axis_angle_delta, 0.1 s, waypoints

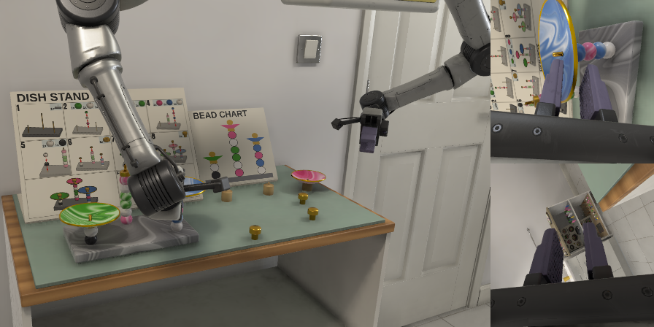R 127 -188 970, -64 63 -44, 31 -31 -90, 26. L -19 421 946, 78 -45 -42, -38 20 -91, 21. Base. Camera -898 745 1304, 84 -46 -29, -46 -88 5

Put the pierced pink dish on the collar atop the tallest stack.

right position: 0.0 0.0 0.0; rotation: 0.52 -0.77 0.37 0.4
left position: 0.0 0.0 0.0; gripper: 2.6
base: 0.0 0.0 0.0
